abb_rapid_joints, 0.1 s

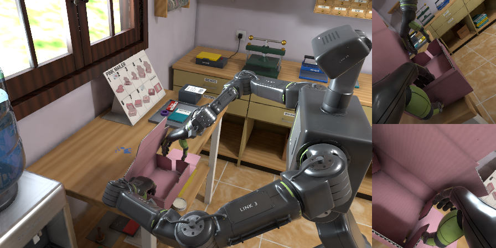R joints 79 39 -95 111 40 -72 85, 510 -110 904, 2 6 -100, 100 -4 2, 62, tips 15 11 124, 21 88 125, 4 86 125, -12 88 121, -27 89 109. L joints 64 32 -74 59 -56 69 94, 533 114 861, -2 -28 -96, 10 96 -28, 34, tips 15 -25 124, 21 -74 125, 4 -74 125, -13 -76 121, -27 -72 109. Torso joints 435. Base. Camera 219 821 1644, 22 -83 -52, -96 -29 5
T_ROB_R: MoveAbsJ [79.3,38.9,-95.4,110.5,39.6,-71.6,85.5], vmax, fine, tool0;
T_ROB_R: g_MoveTo 61.5;
T_ROB_R: Set_thumb [15.4,10.5,124.1];
T_ROB_R: Set_index [21.0,88.0,125.2];
T_ROB_R: Set_middle [4.1,86.1,125.5];
T_ROB_R: Set_ring [-12.4,87.9,121.5];
T_ROB_R: Set_little [-27.3,89.5,109.1];
T_ROB_L: MoveAbsJ [64.2,32.2,-73.9,58.9,-55.5,68.6,93.5], vmax, fine, tool0;
T_ROB_L: g_MoveTo 33.7;
T_ROB_L: Set_thumb [15.2,-25.3,123.7];
T_ROB_L: Set_index [21.2,-73.6,125.3];
T_ROB_L: Set_middle [3.8,-74.3,125.1];
T_ROB_L: Set_ring [-12.6,-76.3,121.0];
T_ROB_L: Set_little [-27.3,-71.6,108.7];
Set_torso [435.4];
Set_base [0.0,0.0,0.0];

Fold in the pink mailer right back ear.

T_ROB_R: MoveAbsJ [78.6,38.8,-96.0,110.5,38.6,-71.5,85.9], vmax, fine, tool0;
T_ROB_R: g_MoveTo 63.6;
T_ROB_R: Set_thumb [15.2,8.2,124.5];
T_ROB_R: Set_index [21.1,85.4,125.9];
T_ROB_R: Set_middle [4.1,86.5,125.5];
T_ROB_R: Set_ring [-12.4,87.7,121.5];
T_ROB_R: Set_little [-27.4,88.9,108.7];
T_ROB_L: MoveAbsJ [65.3,32.3,-75.4,60.4,-57.5,67.6,95.7], vmax, fine, tool0;
T_ROB_L: g_MoveTo 19.7;
T_ROB_L: Set_thumb [16.2,-37.3,120.7];
T_ROB_L: Set_index [21.2,-67.6,124.3];
T_ROB_L: Set_middle [3.8,-71.3,124.1];
T_ROB_L: Set_ring [-12.6,-75.3,120.9];
T_ROB_L: Set_little [-27.3,-71.4,108.7];
Set_base [-0.1,-0.1,0.0];
